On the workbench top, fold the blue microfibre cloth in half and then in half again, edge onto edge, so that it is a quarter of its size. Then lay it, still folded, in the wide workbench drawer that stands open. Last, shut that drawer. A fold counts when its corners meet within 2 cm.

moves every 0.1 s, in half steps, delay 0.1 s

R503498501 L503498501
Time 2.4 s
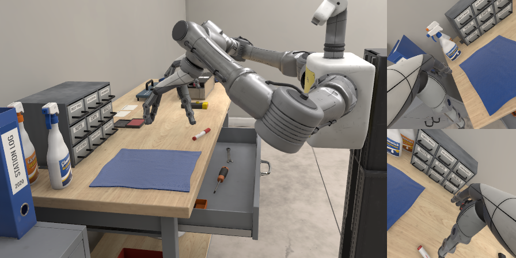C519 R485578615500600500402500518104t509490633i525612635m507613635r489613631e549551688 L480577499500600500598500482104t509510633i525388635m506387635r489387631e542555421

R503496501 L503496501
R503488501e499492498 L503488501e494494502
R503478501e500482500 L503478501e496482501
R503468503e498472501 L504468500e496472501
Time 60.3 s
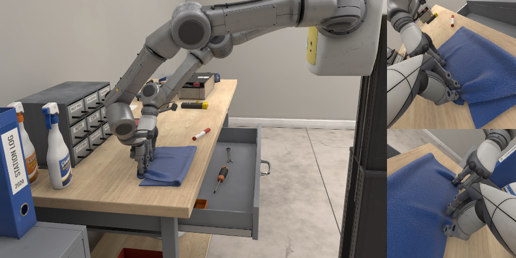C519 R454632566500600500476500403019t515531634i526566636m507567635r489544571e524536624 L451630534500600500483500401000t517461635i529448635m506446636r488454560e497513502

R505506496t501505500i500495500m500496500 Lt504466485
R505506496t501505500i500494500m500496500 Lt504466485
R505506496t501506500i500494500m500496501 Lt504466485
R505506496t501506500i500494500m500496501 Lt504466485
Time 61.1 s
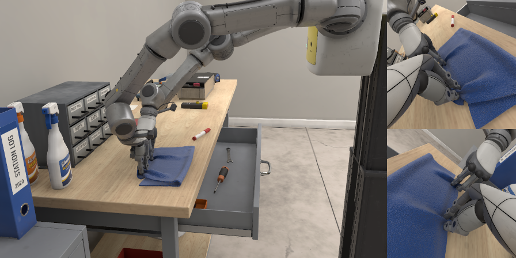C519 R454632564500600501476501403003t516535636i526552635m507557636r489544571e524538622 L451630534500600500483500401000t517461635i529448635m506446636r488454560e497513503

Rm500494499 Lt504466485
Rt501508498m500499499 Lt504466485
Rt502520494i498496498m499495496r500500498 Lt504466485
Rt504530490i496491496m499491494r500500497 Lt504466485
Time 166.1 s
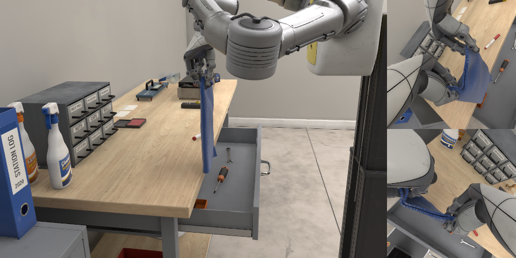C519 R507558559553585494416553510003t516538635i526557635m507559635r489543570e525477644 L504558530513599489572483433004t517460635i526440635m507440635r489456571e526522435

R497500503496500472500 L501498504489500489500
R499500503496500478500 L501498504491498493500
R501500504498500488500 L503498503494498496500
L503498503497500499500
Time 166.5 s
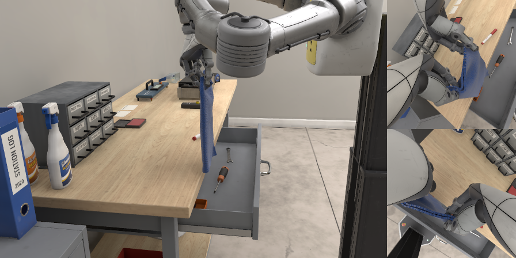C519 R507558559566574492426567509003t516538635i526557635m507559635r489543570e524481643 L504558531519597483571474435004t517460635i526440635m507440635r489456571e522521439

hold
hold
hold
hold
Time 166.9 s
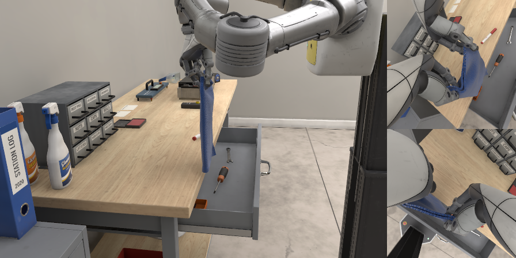C519 R507558559566574492426567509003t516538635i526557635m507559635r489543570e524481643 L504558531519597483571474434004t517460635i526440635m507440635r489456571e522521439

hold
L503498501
hold
hold
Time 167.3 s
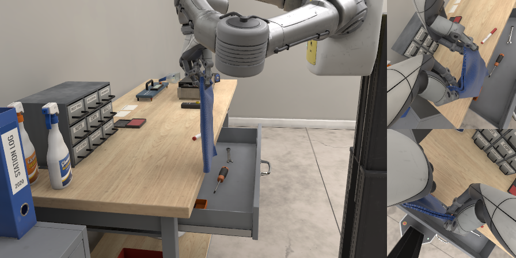C519 R507558559566574492426567509003t516538635i526557635m507559635r489543570e524481643 L504558531519597483571474434004t517460635i526440635m507440635r489456571e522521439

hold
hold
hold
hold
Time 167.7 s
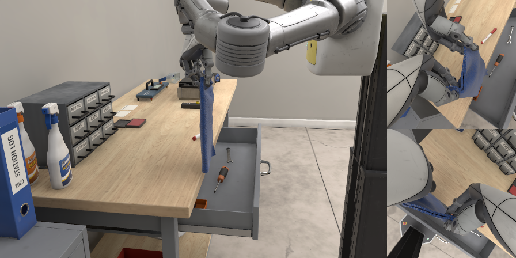C519 R507558559566574492426567509003t516538635i526557635m507559635r489543570e524481643 L504558531519597483571474434004t517460635i526440635m507440635r489456571e522521439

hold
hold
hold
hold
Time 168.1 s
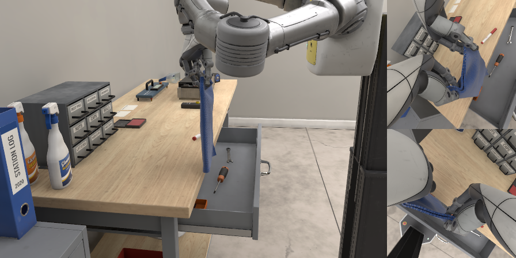C519 R507558559566574492426567509003t516538635i526557635m507559635r489543570e524481643 L504558531519597483571474434004t517460635i526440635m507440635r489456571e522521439

hold
hold
hold
hold
hold
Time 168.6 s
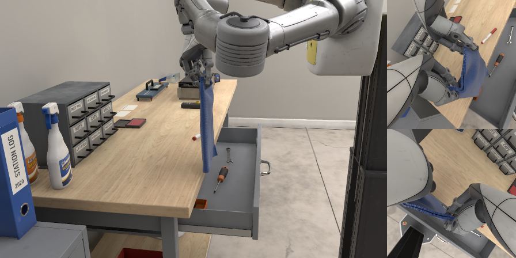C519 R507558559566574492426567509003t516538635i526557635m507559635r489543570e524481643 L504558531519597483571474434004t517460635i526440635m507440635r489456571e522521439

hold
hold
hold
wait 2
R501514502 L501514502
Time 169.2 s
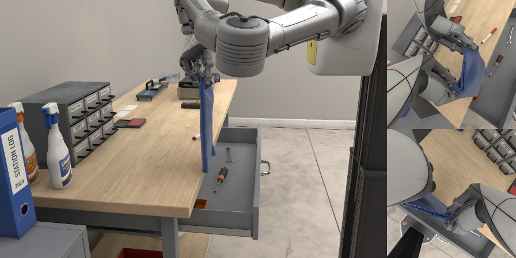C519 R507558559566574492426567509003t516538635i526557635m507559635r489543570e524481643 L504558531519597483571474434004t517460635i526440635m507440635r489456571e522521439

R497530503 L497530503
R487544505 L487544505
R475548507e491530488 L475548507
R461540510 L460540508
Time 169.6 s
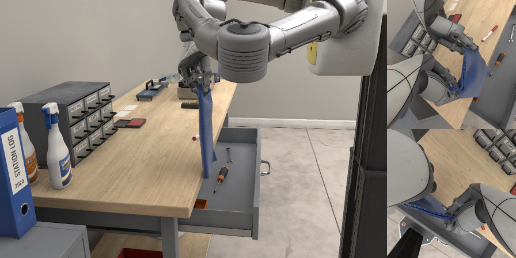C519 R504566560567574492426567509003t516538635i526557635m507559635r489543570e522486642 L501566531519597482571474435004t517460635i526440635m507440635r489456571e523526439

R449528513 L450528510
R445522514 L445520512
R445522514501500502500 L445520512
R449524513501500504500 L447524511502500506500
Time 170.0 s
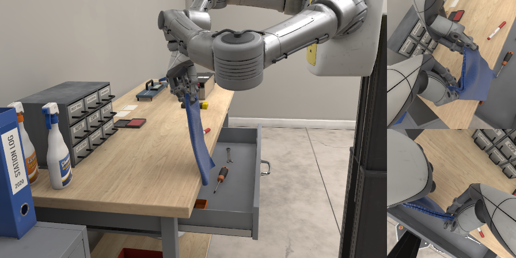C519 R492572562567574492426567509003t516538635i526558635m507559635r489543570e521492639 L489572533520596482571474434004t517460635i526440635m507440635r489456571e521529443

R450530510500500504500 L450530510505500507500e499530515
R452534509500500506500 L452536509505500507500
R457538510501500508500 L454538509505500507500
R459542511501500508500 L459542509505500507500
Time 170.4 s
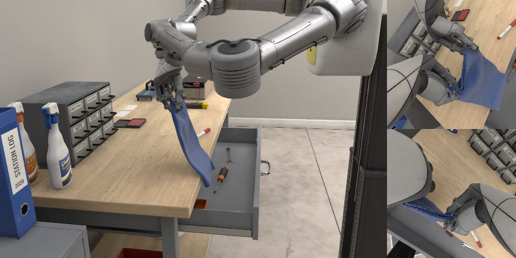C519 R481580563564576493424565509003t516538635i526558635m507559635r489543570e519498635 L478580535516598485572478434004t517460635i526440636m507440635r489456571e520535446

R461544510502500510500 L460544508505500507500
R461544510500500513500 L460544508507500508500
R463544510500500513500 L460544508507500508500i499502500
R465544509501502515500e496528478 L462546508507498508500
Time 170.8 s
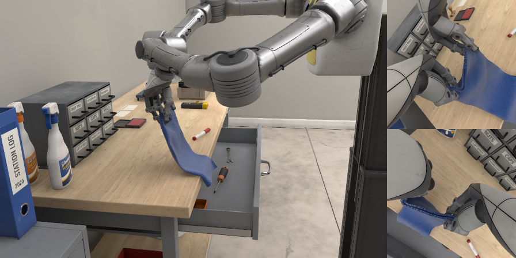C519 R472589565559580494420560509003t516538635i526558635m507559635r489543570e519505632 L469590536512599489572484433004t517460635i526440636m507440635r489456571e521540448

R469546507502502516500 L464546507508498510500
R473538508502500516500 L472540506505500509500
R479530506501500515500 L479530506505500509500
R485524506500500513500 L483524506505500507500
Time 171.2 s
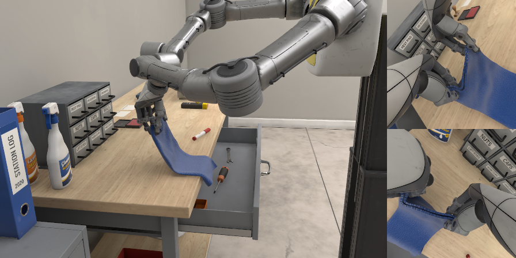C519 R465598566551586495415551510003t516538635i526558636m507559635r489543570e519509629 L462599538507600493573490433004t517460635i526441636m507440635r489456571e522545450

R491518503500500511500 L486518503504500505500e498502507
R495510504 L494510502e495494504
hold
hold
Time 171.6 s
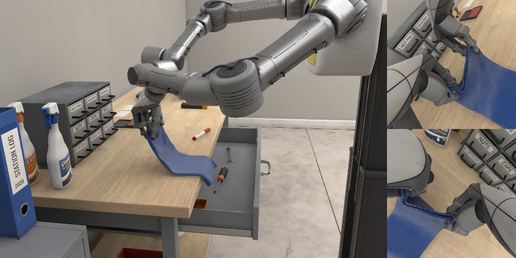C519 R463602567547588494413548510003t516539635i526558636m507559635r489543570e519511629 L459602538505600495573493432004t517460635i526441636m507440635r489456571e522545450

R504496500501500502500
hold
hold
hold
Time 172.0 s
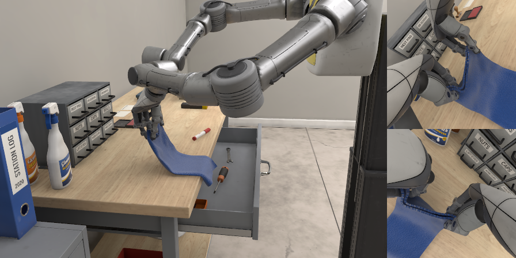C519 R463601566547588495412547510003t517539635i526558636m507559635r489543570e519511629 L459601538505600495573493432004t517460635i526441636m507440635r489456571e522545450

R495498504 L495498504e492492507
R488498507 L487498505e485482510
R483498506 L481496507e477472513
R481498507 L481498505e477468513
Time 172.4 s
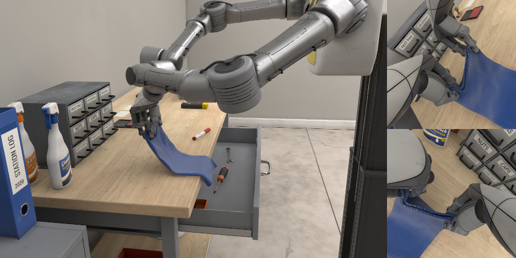C519 R459601567547588495412547510003t517539635i526558636m507559635r489543570e519512628 L456601539505600495573493432004t517460635i526441636m507440635r489456571e519541451

R482498504 L481496505e477466513
R487496505 L484496504e481470511
R493498505 L493496503e488484509
hold
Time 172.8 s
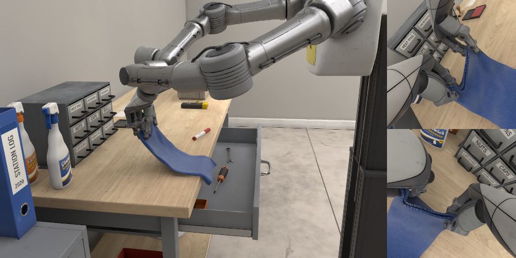C519 R456601568547588495412547510003t517539635i526558636m507559635r489543570e518513625 L453601539505600495573493432004t517460635i526441636m507440635r489456571e516535453

R504498500
hold
hold
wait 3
R499498503 L499498503e494494507
